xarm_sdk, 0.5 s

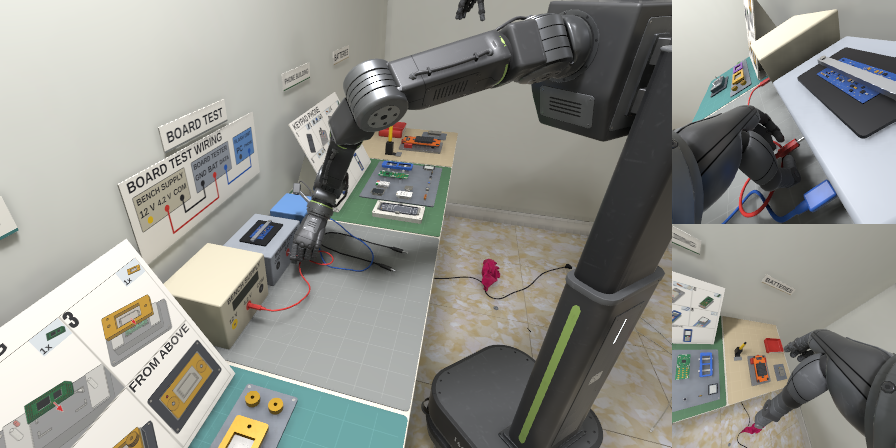R 560 -97 518, 0 0 -100, 100 0 0, 81, tips 13 -10 103, 18 89 104, 3 89 105, -11 90 102, -24 88 86. L 293 610 32, 16 16 -97, 71 -70 0, 12, tips 15 -22 91, 14 -57 92, 5 -36 63, -9 -33 55, -18 -33 50. Base. Camera -430 884 596, 76 -39 -52, -47 -89 -1
right.set_servo_cartesian([560.3, -96.6, 518.4, -179.9, 0.1, 89.9])
right.set_gripper_position(850)
right.move_thumb(12.6, -10.3, 103.3)
right.move_index(17.7, 89.0, 104.3)
right.move_middle(3.3, 89.5, 105.3)
right.move_ring(-10.5, 89.9, 102.2)
right.move_little(-23.7, 87.8, 85.8)
left.set_servo_cartesian([293.1, 610.3, 32.3, 179.9, -13.5, 45.4])
left.set_gripper_position(128)
left.move_thumb(14.6, -21.8, 90.8)
left.move_index(14.5, -56.7, 91.6)
left.move_middle(5.0, -36.5, 62.6)
left.move_ring(-8.5, -33.4, 55.3)
left.move_little(-18.0, -33.2, 50.2)
base.move(0.0, 0.0, 0.0)

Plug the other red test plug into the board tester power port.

right.set_servo_cartesian([560.4, -96.6, 518.4, -179.9, 0.1, 89.9])
left.set_servo_cartesian([292.0, 609.5, 25.8, 179.9, -15.9, 44.6])
left.set_gripper_position(134)
left.move_thumb(14.7, -21.8, 90.8)
left.move_index(14.4, -56.6, 91.5)
left.move_middle(5.5, -37.2, 61.9)
left.move_ring(-8.5, -33.3, 55.2)
left.move_little(-17.9, -33.3, 49.6)
base.move(-0.1, 0.1, 0.0)
